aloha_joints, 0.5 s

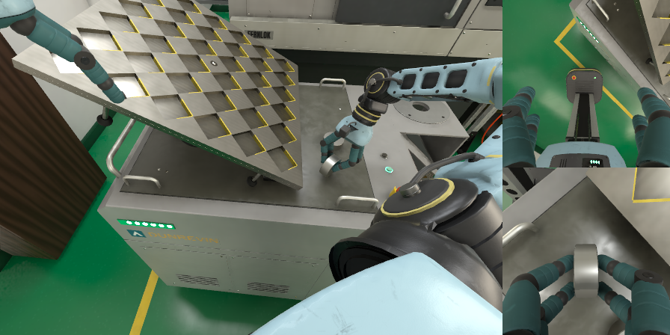R joints 32 108 -64 95 -49 63 151, 315 -507 938, 6 39 -92, 100 4 8, 19, tips 19 -18 130, 19 17 130, -19 18 130, -19 -18 131. L joints 125 7 -84 71 -59 110 -19, 411 -20 1289, 0 0 -100, 0 -100 0, 112, tips 19 66 131, 19 -66 131, -19 -66 131, -19 66 131. Torso joints 747. Camera 113 -52 1443, 50 -41 -77, -63 -77 0
[2.179, 0.121, -1.465, 1.232, -1.032, 1.912, -0.330, 1.00, 0.019, 0.066, 0.131, 0.019, -0.066, 0.131, -0.019, -0.066, 0.131, -0.019, 0.066, 0.131, 0.554, 1.882, -1.114, 1.656, -0.862, 1.107, 2.635, 0.17, 0.019, -0.018, 0.130, 0.019, 0.017, 0.130, -0.019, 0.018, 0.130, -0.019, -0.018, 0.131, 0.747]

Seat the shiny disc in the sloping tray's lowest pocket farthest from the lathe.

[2.179, 0.122, -1.465, 1.234, -1.032, 1.911, -0.329, 1.00, 0.019, 0.066, 0.131, 0.019, -0.066, 0.131, -0.019, -0.066, 0.131, -0.019, 0.066, 0.131, 0.515, 1.964, -1.062, 1.802, -1.126, 1.050, 2.512, 0.04, 0.019, -0.010, 0.128, 0.019, 0.005, 0.125, -0.019, 0.005, 0.126, -0.019, -0.004, 0.126, 0.747]
